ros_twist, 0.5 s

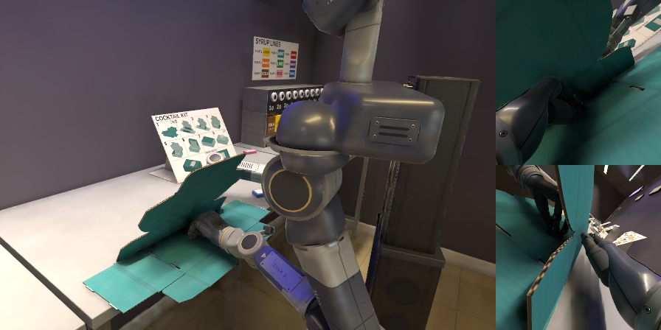R 475 -125 876, 2 44 -90, 4 90 44, 27, tips 49 106 74, 27 143 97, 4 154 102, -18 145 97, -40 122 85. L 395 -46 892, 65 -30 -70, -63 29 -72, 0, tips 12 -50 122, 22 -47 125, 3 -52 127, -13 -47 122, -28 -49 110. Base. Camera 10 665 1368, 32 -90 -31, -94 -35 4

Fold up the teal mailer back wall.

right_twist: {linear: {x: 0.035, y: -0.010, z: 0.006}, angular: {x: 0.00, y: 0.00, z: 0.00}}
right_gripper: {position: 0.029}
right_thumb: {thumb_x: 0.000, thumb_y: 0.001, thumb_z: -0.001}
right_index: {index_x: 0.000, index_y: 0.000, index_z: 0.000}
right_middle: {middle_x: 0.000, middle_y: 0.000, middle_z: 0.000}
right_ring: {ring_x: 0.000, ring_y: 0.000, ring_z: 0.000}
right_little: {little_x: 0.000, little_y: 0.000, little_z: 0.000}
left_twist: {linear: {x: 0.000, y: 0.000, z: 0.000}, angular: {x: 0.00, y: 0.00, z: 0.00}}
left_gripper: {position: 0.000}
left_thumb: {thumb_x: 0.000, thumb_y: 0.000, thumb_z: 0.000}
left_index: {index_x: 0.000, index_y: 0.000, index_z: 0.000}
left_middle: {middle_x: 0.000, middle_y: 0.000, middle_z: 0.000}
left_ring: {ring_x: 0.000, ring_y: 0.000, ring_z: 0.000}
left_little: {little_x: 0.000, little_y: 0.000, little_z: 0.000}
cmd_vel: {linear: {x: 0.000, y: 0.000}, angular: {z: 0.000}}
